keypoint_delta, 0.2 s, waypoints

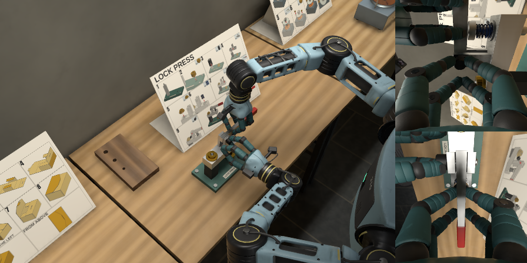R 123 987 826, 0 100 0, -74 0 67, 6, tips 19 -11 131, 19 12 131, -19 11 131, -19 -11 131. L 96 995 752, -74 -1 67, -2 100 0, 10, tips 19 11 130, 19 -15 130, -19 -3 130, -19 7 131. Base. Camera 1156, 0 78 63, 100 0 0

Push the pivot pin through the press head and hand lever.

R501499500495500504504500496t500513495i500479490m500480490r500520490 L499500501501490501501510501t500488495i500520491m500519489r500481490 B500500500
